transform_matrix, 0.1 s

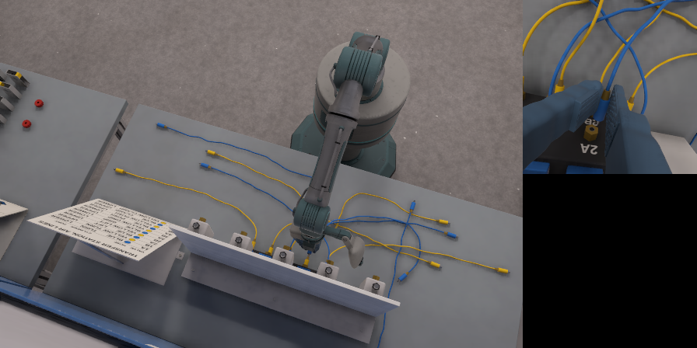R 649 217 99, 2 10 -99, -31 95 9, 10. Base. Camera 946 328 1437, -27 -26 -93, -60 80 -5
matrix: -0.951 -0.307 0.022 0.649 -0.303 0.947 0.104 0.217 -0.053 0.092 -0.994 0.099; gripper: 0.010
base: 0.000 0.000 0.000

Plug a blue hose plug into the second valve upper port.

matrix: -0.951 -0.307 0.031 0.659 -0.302 0.948 0.102 0.222 -0.061 0.087 -0.994 0.083; gripper: 0.005
